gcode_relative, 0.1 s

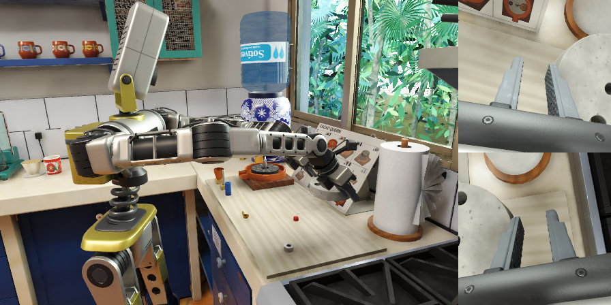R 701 -39 170, 58 27 -77, 44 -90 2, 27. L 625 117 175, 59 28 -76, 44 -90 0, 26. Base. Camera 459 -882 531, -12 96 -27, 99 11 -4

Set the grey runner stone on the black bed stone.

T1 G91 G1 X0.0 Y0.0 Z0.0 A0.0 B0.0 C0.0 S30.5
T2 G91 G1 X0.0 Y0.0 Z0.0 A0.0 B0.0 C0.0 S29.9
M100 (base) 0.0 0.0 0.3
